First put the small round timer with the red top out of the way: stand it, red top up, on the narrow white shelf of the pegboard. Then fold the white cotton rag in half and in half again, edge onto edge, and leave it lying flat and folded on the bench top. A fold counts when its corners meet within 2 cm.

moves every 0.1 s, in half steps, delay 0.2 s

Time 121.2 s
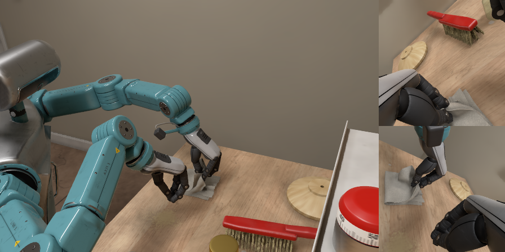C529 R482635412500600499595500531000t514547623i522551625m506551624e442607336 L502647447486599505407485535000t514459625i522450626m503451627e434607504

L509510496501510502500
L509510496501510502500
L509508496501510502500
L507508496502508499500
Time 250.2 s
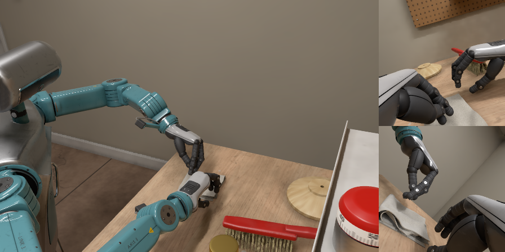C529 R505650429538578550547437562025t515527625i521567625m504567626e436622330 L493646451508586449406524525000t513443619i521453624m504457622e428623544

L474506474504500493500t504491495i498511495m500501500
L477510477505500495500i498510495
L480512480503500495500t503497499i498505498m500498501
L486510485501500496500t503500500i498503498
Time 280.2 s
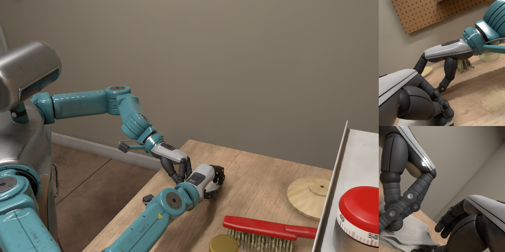C529 R508650438538578550547437562025t515527625i521567625m504567626e444622335 L486653441517587453409532526000t512440619i521457623m504459621e430629538

hold
hold
hold
hold
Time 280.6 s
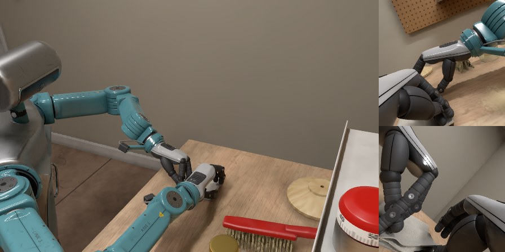C529 R509650439538578550547437562025t515527625i521567625m504567626e445623336 L486653441517587453409532526000t512440619i521457623m504459621e430629538

R500502500
R500504500
hold
R502504499
R502504499
R500504500
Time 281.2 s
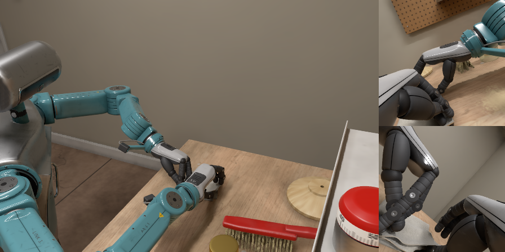C529 R508651439538578550547437562025t515527625i521567625m504567626e445623336 L486653441517587453409532526000t512440619i521457623m504459621e430629538

R500504500
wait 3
Rt501498500
R501504502t501497500
hold
hold
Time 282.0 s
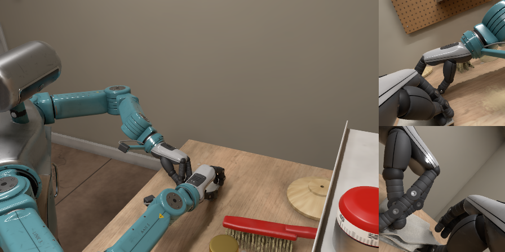C529 R508651439538578550547437562023t515528624i521567625m504567626e445623336 L486653441517587453409532526000t512440619i521457623m504459621e430629538

R502502499t500496501
hold
Rt500495501
hold
hold
Rt500495501
hold
Rt500494502
hold
Rt500494501
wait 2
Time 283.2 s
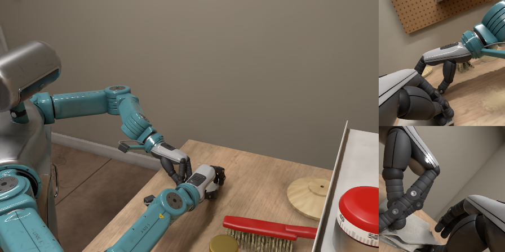C529 R508651439538578550547437562024t515528624i521567625m504567626e445623336 L486653441517587453409532526000t512440619i521457623m504459621e430629538

R500502500t500493501
hold
R502504499
R502504499
hold
hold
R500502500
hold
Rt500493501
R502504499
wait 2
R500502500
L500498500
R502504499t499494500 L500490500
L502484499502500499500
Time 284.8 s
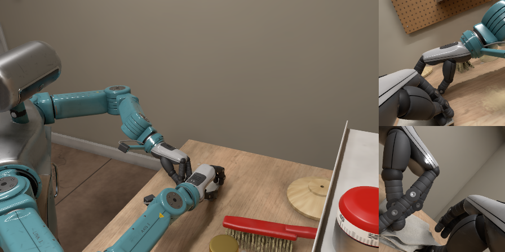C529 R508651439538578550547437562025t515526625i521567625m504567626e445623336 L486653441517587453409532526000t512440619i521457623m504459621e430629538

Rt499495500 L503480503506500498500
R499502498 L506482507507500496500
L510484514513502495500
R502502499 L513488519517504494500
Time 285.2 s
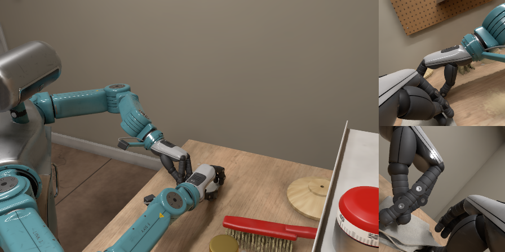C529 R509651439538578550547437562026t515526624i521567625m504567626e445623336 L486651441517588455409531527000t512440619i521457623m504459621e431626538

L517490526518504491500t503517506i500493503m500491504
Rt499496501 L520492528516502492500
Rt499497501 L524494527516502492500
L523500523518502491500t502515505
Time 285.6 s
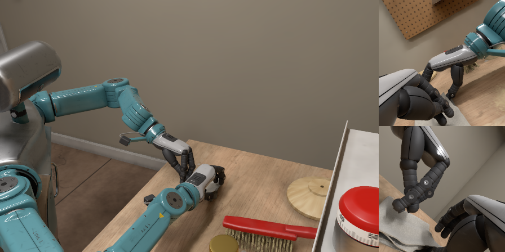C529 R509651439538578550547437562026t515525624i521567625m504567626e445623336 L489648445521591465411533532000t513440619i521455624m504459621e431621539

L522510519517502494500t502513504i499500499
Rt499497501 L519518516513502495500t502510503i499502499m499492504
Rt500498501 L516518512511502495500t503500500i499507497m500495503
L511516510507502496500t504489494i498512494m500499501e500496500
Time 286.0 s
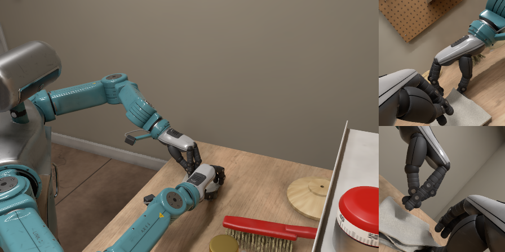C529 R508651439538578550547437562026t515526624i521567625m504567626e445623336 L494648451526594476414534538000t513442619i521453624m505459620e430618539

L505516505t504491495i498510494m500498501
L501514504t504495497i498507496m500497502
L495512505t504492496i498508496m500498502
L491508506t505487492i498512494m500500501
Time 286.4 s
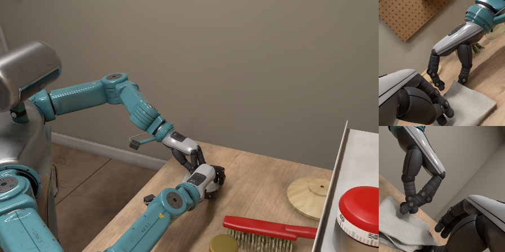C529 R509651439538578550547437562025t515527625i521567625m504567626e445623336 L496652453528594480415534541000t514441618i521458622m505459620e430618539

L487504507t505487493i499512494m500499501
L483502506t506480489i497518489m500505499
L481500507t506479489i497519489
L482500509
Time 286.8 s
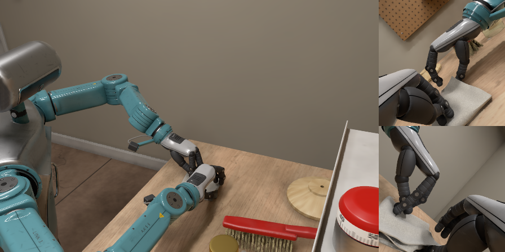C529 R509651439538578550547437562025t515527625i521567625m504567626e445623336 L495653454528594480415534541000t513441618i521457622m505460620e430619541

Rt499498500 L482502509t506479488
L482504511t506479487
L482504511m500505497
L482502511
